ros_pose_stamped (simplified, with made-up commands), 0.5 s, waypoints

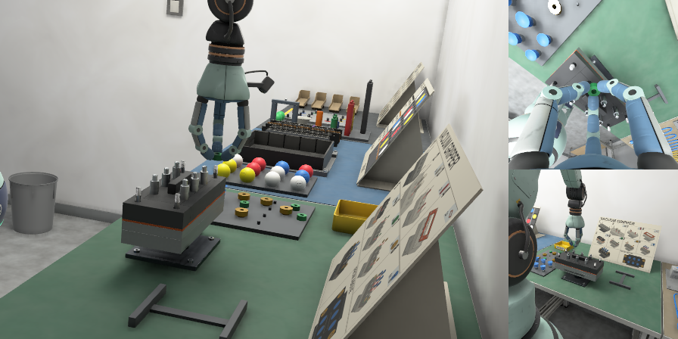R 444 16 168, 0 0 -100, 15 -99 0, 14, tips 0 -14 146, 14 8 146, -13 8 146. Base. Camera 529 -1017 401, -2 97 -24, 99 4 10
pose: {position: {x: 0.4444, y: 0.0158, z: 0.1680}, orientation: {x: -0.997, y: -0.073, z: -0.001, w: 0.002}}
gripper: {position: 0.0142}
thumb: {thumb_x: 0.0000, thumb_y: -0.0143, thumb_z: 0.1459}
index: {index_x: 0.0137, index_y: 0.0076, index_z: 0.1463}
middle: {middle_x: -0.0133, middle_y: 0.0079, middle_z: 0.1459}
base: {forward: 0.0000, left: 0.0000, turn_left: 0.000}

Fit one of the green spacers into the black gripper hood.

pose: {position: {x: 0.3532, y: -0.1081, z: 0.1758}, orientation: {x: -0.995, y: -0.095, z: 0.005, w: 0.003}}
gripper: {position: 0.0001}
thumb: {thumb_x: 0.0000, thumb_y: -0.0071, thumb_z: 0.1425}
index: {index_x: 0.0032, index_y: 0.0012, index_z: 0.1403}
middle: {middle_x: -0.0042, middle_y: 0.0035, middle_z: 0.1417}
